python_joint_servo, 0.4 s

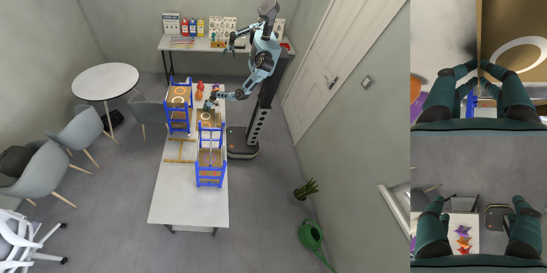R joints 87 120 -113 116 -110 62 2, 252 -560 276, 8 -15 -99, -100 0 -8, 112, tips 19 -66 131, 19 66 131, -19 66 131, -19 -66 131. L joints 21 7 -53 57 0 -49 -36, 487 77 29, 42 1 -91, -2 100 0, 0, tips 18 6 130, 19 -7 130, -19 -6 131, -19 7 130. Torso joints 936. Base. Camera 443 1361 1262, 2 -60 -80, -100 -4 1
right.servo_j([1.520, 2.087, -1.970, 2.017, -1.915, 1.080, 0.042])
right.gripper.move(0.112)
right.move_thumb(0.019, -0.066, 0.131)
right.move_index(0.019, 0.066, 0.131)
right.move_middle(-0.019, 0.066, 0.131)
right.move_ring(-0.019, -0.066, 0.131)
left.servo_j([0.362, 0.115, -0.923, 0.996, 0.004, -0.864, -0.629])
left.gripper.move(0.000)
left.move_thumb(0.018, 0.006, 0.130)
left.move_index(0.019, -0.007, 0.130)
left.move_middle(-0.019, -0.006, 0.131)
left.move_ring(-0.019, 0.007, 0.130)
torso.move(0.936)
base.move(0.000, 0.000, 0.000)

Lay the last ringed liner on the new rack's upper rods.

left.servo_j([0.335, 0.205, -0.901, 1.281, 0.046, -1.063, -0.661])
left.move_thumb(0.018, -0.013, 0.119)
left.move_index(0.019, 0.022, 0.110)
left.move_middle(-0.019, 0.024, 0.110)
left.move_ring(-0.019, -0.023, 0.111)
